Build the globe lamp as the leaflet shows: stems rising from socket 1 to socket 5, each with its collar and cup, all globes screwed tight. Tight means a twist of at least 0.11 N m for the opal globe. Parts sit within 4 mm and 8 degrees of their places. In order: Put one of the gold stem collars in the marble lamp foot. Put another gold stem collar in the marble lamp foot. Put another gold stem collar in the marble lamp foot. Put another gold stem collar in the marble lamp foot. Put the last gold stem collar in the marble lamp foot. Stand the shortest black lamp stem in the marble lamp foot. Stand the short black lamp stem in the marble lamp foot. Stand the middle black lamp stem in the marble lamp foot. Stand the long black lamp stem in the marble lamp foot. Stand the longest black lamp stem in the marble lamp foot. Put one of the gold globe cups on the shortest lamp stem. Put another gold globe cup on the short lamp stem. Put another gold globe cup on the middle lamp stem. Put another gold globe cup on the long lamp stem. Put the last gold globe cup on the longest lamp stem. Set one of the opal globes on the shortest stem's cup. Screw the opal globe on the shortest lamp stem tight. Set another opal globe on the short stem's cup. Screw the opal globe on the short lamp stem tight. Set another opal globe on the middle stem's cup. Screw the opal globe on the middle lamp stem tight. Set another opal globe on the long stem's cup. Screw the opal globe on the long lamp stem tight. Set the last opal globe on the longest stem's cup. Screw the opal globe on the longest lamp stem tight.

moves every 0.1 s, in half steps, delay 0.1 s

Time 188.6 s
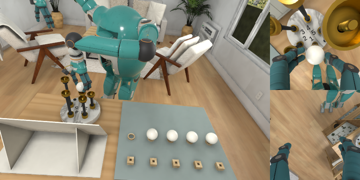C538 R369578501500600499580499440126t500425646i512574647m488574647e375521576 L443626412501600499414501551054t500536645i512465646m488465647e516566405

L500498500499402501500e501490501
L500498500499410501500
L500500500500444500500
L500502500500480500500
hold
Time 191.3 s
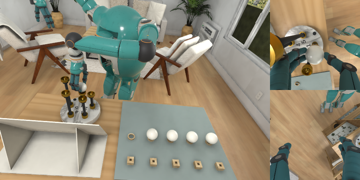C538 R369578501500600499580499440126t500425646i512574647m488574647e375521576 L443626412501600500528500596043t500531645i512471646m488470647e516567405

L500500497499492501500t500501500i500499500m500499500
L500500500500478500500t500502500i500498500m500498500
L500500500500464500500t500503500i500496500m500496500
L500500500500438500500t500503500i500496500m500496500
L500500500500414500500
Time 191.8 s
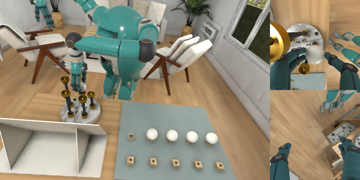C538 R369578501500600499580499440126t500425646i512574647m488574647e375521576 L443625412500600500506500600050t500534645i512468646m488467647e517567405

L500500500500404500500
L500502500499404501500
L500500500499402501500i500499500m500499500
L500500500500402500500
L500500500500404500500e497490500
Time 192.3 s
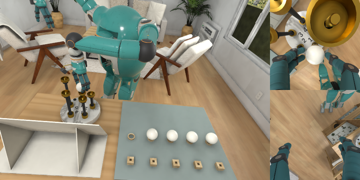C538 R369578501500600499580499440126t500425646i512574647m488574647e375521576 L443626411500600499425500566054t500536645i512466646m488465647e517567405

L500500500500402500500
L500500500500402500500
L500500500500408500500
L500500500500444500500
L500500500500480500500
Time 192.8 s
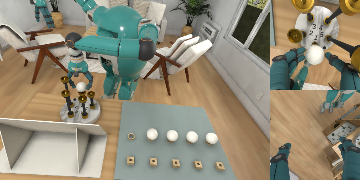C538 R369578501500600499580499440126t500425646i512574647m488574647e375521576 L443626411501600499401500485054t500536645i512465646m488465647e516566405

hold
hold
L500500500500504500500t500496500i500504500m500504500
L500500500500510500500m500505500
L500500500500522500500t500495500i500505500m500505500
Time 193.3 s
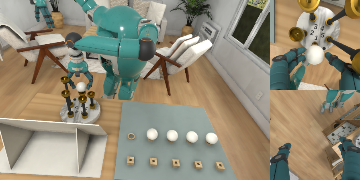C538 R369578501500600499580499440126t500425646i512574647m488574647e375521576 L443626411501600499401500483051t500534645i512466646m488466647e516565405

L500500500500536500500t500496500i500504500m500505500
L500500500500562500500t500497500i500502500m500502500
L500500500500586500500t500489498i500507499m500508498
L500502500500596500500t500482495i500513497m500514496
L500502500500598500500t500479494i500515497m500516496
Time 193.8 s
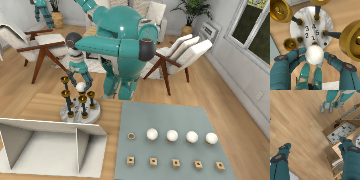C538 R369578501500600499580499440126t500425646i512574647m488574647e375521576 L443626412500600499408500538045t500531645i512470646m488469647e517566405

L500500500501598499500t500479493i500516496m500517496
L500500500500598497500
L500500500499598499500
L501500499500598500500t500479494m500517496e503496500
L501500499500598500500
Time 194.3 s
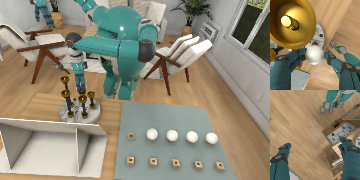C538 R369578501500600499580499440126t500425646i512574647m488574647e375521576 L442626412500600499476501597043t500530645i512470646m488470646e516567405

L501500499500592500500
L500500500500556500500
hold
hold
hold
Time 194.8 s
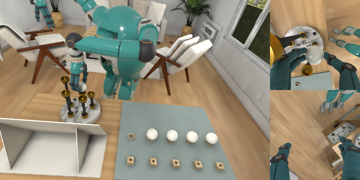C538 R369578501500600499580499440126t500425646i512574647m488574647e375521576 L443626412500600500528500596043t500530645i512471646m488470646e517567405

L500500497499498499500t500489497i500508498m500509498
L500500497500492500500t500501500i500501500m500501500
L500500500500480500500t500502500i500498500m500498500
L500500500500464500500t500502500i500497500m500497500
L500500500499438501500t500502500i500496500m500496500
L500500500499414501500t500502500
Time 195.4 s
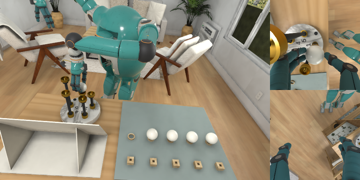C538 R369578501500600499580499440126t500425646i512574647m488574647e375521576 L443626412500600500513500599048t500533645i512469646m488468647e517567405

L500500500500404500500t500502500
L500500500500402500500i500498500
L500500500500402500500m500499500
L500500500500402500500t500501500e500492500
L500500500500402500500
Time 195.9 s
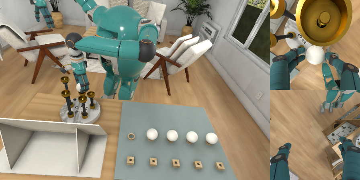C538 R369578501500600499580499440126t500425646i512574647m488574647e375521576 L443626411500600499431501573053t500535645i512466646m488465647e517567405

L500500500499402501500
L500500500499402501500
L500500500500408500500
L500500500500444500500
L500500500500480500500
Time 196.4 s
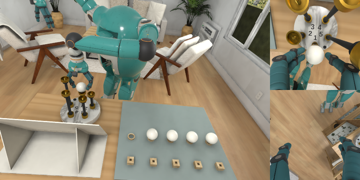C538 R369578501500600499580499440126t500425646i512574647m488574647e375521576 L443626411500600499400500498054t500536645i512465646m488465647e517566405

L500500500
hold
Lt500496500i500504500m500504500
L500500500500504500500m500505500
L500500500500508500500t500496500i500505500m500505500
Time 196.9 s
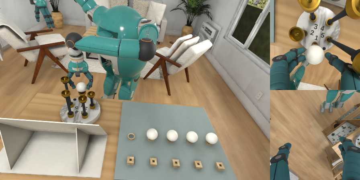C538 R369578501500600499580499440126t500425646i512574647m488574647e375521576 L443626411500600499402500481051t500535645i512466646m488466647e516566405

L500500500500520500500t500496500i500504500m500505500
L500500500500536500500t500497500i500502500m500502500
L500500500500564500500t500489498i500507499m500508498
L500502500500586500500t500482495i500513497m500514496
L500502500501596499500t500479494i500515496m500516496
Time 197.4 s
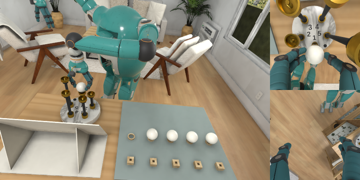C538 R369578501500600499580499440126t500425646i512574647m488574647e375521576 L443626411500600499402500520045t500532645i512470646m488469647e517566405

L500500500501598499500t500479494i500516496m500517496e499496501
L500500500500598500500
L500500500499598499500
L500500500499598499500
L501500499500598500500
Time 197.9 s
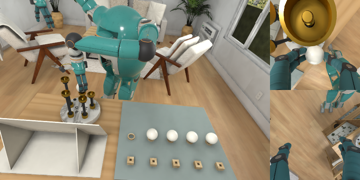C538 R369578501500600499580499440126t500425646i512574647m488574647e375521576 L443626412500600499450501586043t500531645i512471646m488470646e516566405

L501500499500598500500
L501500499499592499500
L500500500499556499500
L499500499500518500500
hold
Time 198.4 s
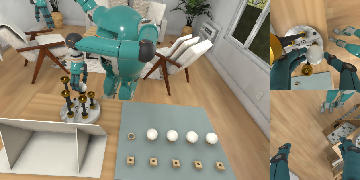C538 R369578501500600499580499440126t500425646i512574647m488574647e375521576 L443626412500600499528500596043t500531645i512471646m488470647e517567405

hold
L500500500500498500500t500484496i500511498m500513497
L500500500500492500500t500495499i500504499m500504499
L500500500497480500500t500501500i500499500m500499500
L500502500497464500500t500502500i500498500m500498500
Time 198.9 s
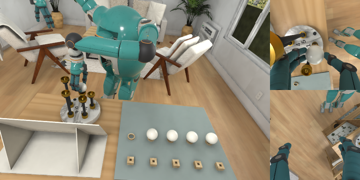C538 R369578501500600499580499440126t500425646i512574647m488574647e375521576 L443626412500600500524500597045t500532645i512470646m488470647e517568405

L500502500500438500500t500503500i500497500m500497500
L500502500500414500500t500503500i500496500m500496500
L500500500500404500500i500497500m500497500e500492500
L500500500499402501500
L500500500499402501500i500498500
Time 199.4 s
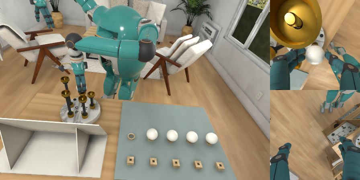C538 R369578501500600499580499440126t500425646i512574647m488574647e375521576 L443626412501600500463501593052t500535645i512467646m488466647e516567405

L500500500500402500500m500499500
L500500500500400500500
L500500500499402501500
L500500500499404501500
L500500500500408500500
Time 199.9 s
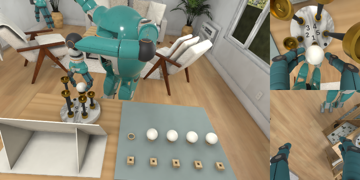C538 R369578501500600499580499440126t500425646i512574647m488574647e375521576 L443626412500600499403501525054t500536645i512465646m488465647e516566405

L500500500500444500500
L500500500500480500500
hold
hold
L500500500500504500500t500496500i500504500m500504500
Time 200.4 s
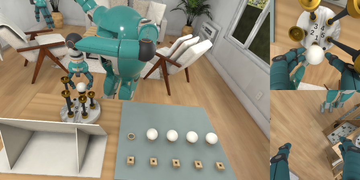C538 R369578501500600499580499440126t500425646i512574647m488574647e375521576 L443626412501600499402501481054t500536645i512465646m488465647e516566405

L500500500500508500500m500505500
L500500500500520500500t500495500i500505500
L500500500500538500500t500496500i500504500m500505500
L500500500500564500500t500500501i500500501m500501500
L500500500500586500500t500492499i500505500m500506499e500496500
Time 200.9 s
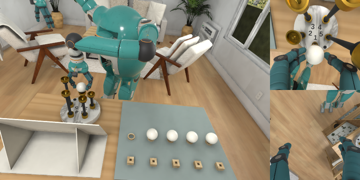C538 R369578501500600499580499440126t500425646i512574647m488574647e375521576 L443626412500600499400501504047t500533645i512469646m488469647e516567405

L500500500500596500500t500484496i500511498m500512497
L500500500501598499500t500478493i500516496m500516496
L501500499501598499500m500516496
L499500499500598500500t500479494i500517496m500518496
L500500500500598500500t500479494
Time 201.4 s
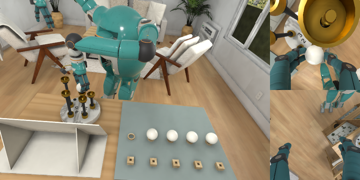C538 R369578501500600499580499440126t500425646i512574647m488574647e375521576 L443626412500600500442501581044t500530645i512470647m488469646e516567405

L500500500500598500500
L500500500500598500500i500516496
L500500500500592500500
L500500500500556500500
L500498500500518500500
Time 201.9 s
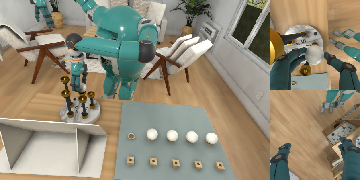C538 R369578501500600499580499440126t500425646i512574647m488574647e375521576 L443626412500600500525500597044t500531645i512470647m488470647e517568405

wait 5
L499498499
hold
hold
L500498500499498499500t500484496i500512497m500513497
L500498500499494499500t500494499i500504499m500505499
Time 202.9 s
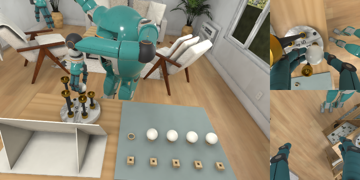C538 R369578501500600499580499440126t500425646i512574647m488574647e375521576 L443626412500600500528500596044t500531645i512470647m488470647e517568405

L500498500499480501500t500501500i500499500m500499500
L501500499499464501500t500502500i500498500m500498500e503492500
L501500499500438500500t500503500i500497500m500497500
L500500500500414500500t500503500i500496500m500496500
L500500500500404500500t500503500
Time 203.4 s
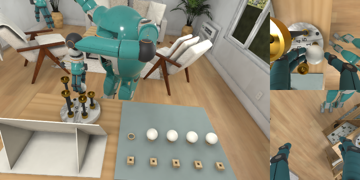C538 R369578501500600499580499440126t500425646i512574647m488574647e375521576 L443626411500600499499501600049t500534645i512468647m488468647e517567405

L500500500500402500500t500502500
L500500500499402501500
L500500500499402501500
L500500500500402500500
L500498500500402500500
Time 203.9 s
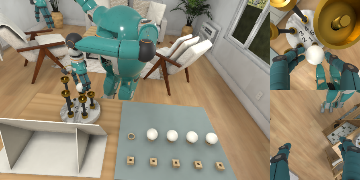C538 R369578501500600499580499440126t500425646i512574647m488574647e375521576 L443626411500600499419501559054t500536645i512465647m488465647e517567405

L500498500500404500500e500490500
L500500500500408500500
L500500500500444500500
L500500500500480500500
hold
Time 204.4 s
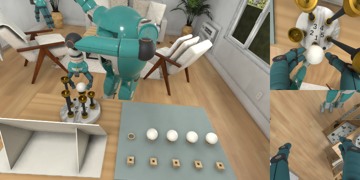C538 R369578501500600499580499440126t500425646i512574647m488574647e375521576 L443626411501600499401501483054t500536645i512465647m488465647e516566405

hold
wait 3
L501502501
hold
L500500500
hold
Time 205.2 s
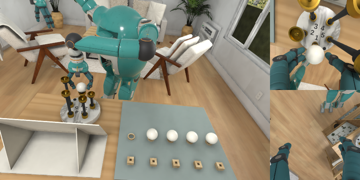C538 R369578501500600499580499440126t500425646i512574647m488574647e375521576 L443626412501600499402501481054t500536645i512465647m488465647e516566405

hold
L500500500500504500500t500495500i500505500m500505500
L500500500500508500500
L500500500500520500500t500495500i500505500m500505500
L500500500500534500500t500495500i500505500m500505500
L500500500500550500500t500493499i500505499m500506499
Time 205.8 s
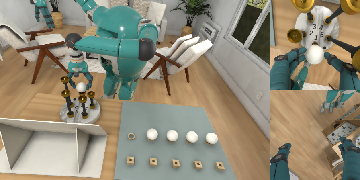C538 R369578501500600499580499440126t500425646i512574647m488574647e375521576 L443626412501600499400501493047t500533646i512469647m488468647e516566405

L500502500500562500500t500485496i500511497m500511497
L500502500500554500500t500479493i500516496m500516496
L500500500500538500500i500515496
L500500500500530500500t500478493i500516496m500517496
L500500500500530500500
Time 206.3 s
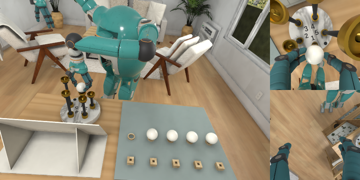C538 R369578501500600499580499440126t500425646i512574647m488574647e375521576 L443626412500600499407501538043t500531645i512470646m488470646e516566405

L500500500500528500500
L500500500500528500500
L500500500500530500500
L500500500500530500500
L501500499500530500500
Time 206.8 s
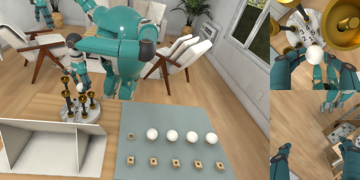C538 R369578501500600499580499440126t500425646i512574647m488574647e375521576 L443626412500600499422501562043t500530645i512470646m488470646e517567405

L501500499500530500500
L500500500500528500500
L500500500500528500500
L501500499500530500500
L500500497499530499500
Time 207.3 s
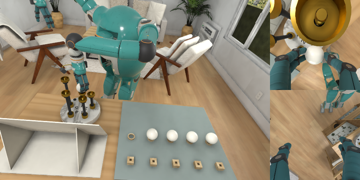C538 R369578501500600499580499440126t500425646i512574647m488574647e375521576 L443626412500600499442500582043t500530645i512470646m488470646e517567405

L499500499499530499500
L501500499500530500500
L501500499500530500500
L500500497500528500500
L500500500500500500500
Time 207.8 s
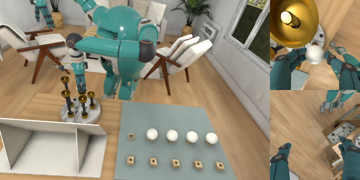C538 R369578501500600499580499440126t500425646i512574647m488574647e375521576 L443626412500600499467501594043t500531645i512471646m488470646e517567405

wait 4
Lt500480494m500516496
Lt500490498i500508499m500508499
L500498500t500501500i500499500m500500501
L500496500t500502500i500498500m500498500
L500492500t500503500i500497500m500497500
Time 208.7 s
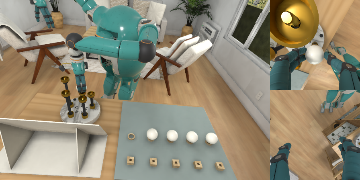C538 R369578501500600499580499440126t500425646i512574647m488574647e375521576 L443626412500600499465501594045t500531645i512470647m488469647e517567405

L501474499500498500500t500503500i500496500m500496500
L509458495500494500500t500508500i500492500m500492500
L529454484500480500500t500509500i500491500m500491500
L552458473500464500500
L575464460500452500500
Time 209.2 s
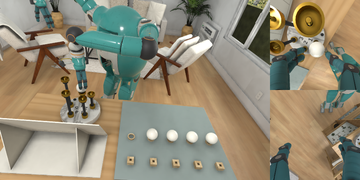C538 R369578501500600499580499440126t500425646i512574647m488574647e375521576 L446618410500600499458501591060t500539645i512463647m488462647e520563405

L591474450500444500500i500498500
L598484446501442499500
L599490445501440499500
L599496445500440500500
L599504448500440500500
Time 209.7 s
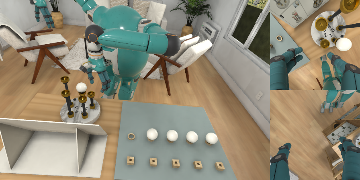C538 R369578501500600499580499440126t500425646i512574647m488574647e375521576 L470612397500600499418501557067t500543645i512459647m488458647e543559407

L599510448500440500500e575484531
L598514446500442500500
L596520445500440500500
L598528446500440500500
L594534448500442500500
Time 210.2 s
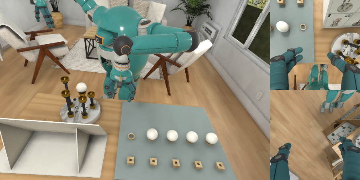C538 R369578501500600499580499440126t500425646i512574647m488574647e375522576 L497615382500600500400500503067t500543645i512459647m488458647e564556415

L592538449500440500500
L592542449500440500500
L589546452500442500500
L582548456499446499500
L569548462499450499500
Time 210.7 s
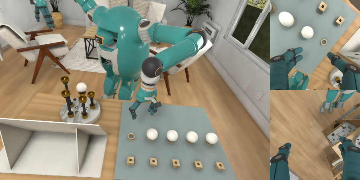C538 R369578501500600499580499440126t500425646i512574647m488574647e375522576 L523626368500600501415500448067t500543645i512459647m488458647e574556422

L547544475500462500500
L525538485500476500500
L510522493499488499500
hold
hold
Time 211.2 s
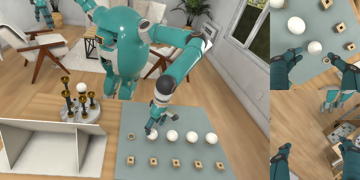C538 R369578501500600499580499440126t500425646i512574647m488574647e375522576 L535636362500600500435500424067t500543645i512459647m488458647e575559422

L500516500500502500500
L500532500
L500540500
L500540500
L500532500e493502496
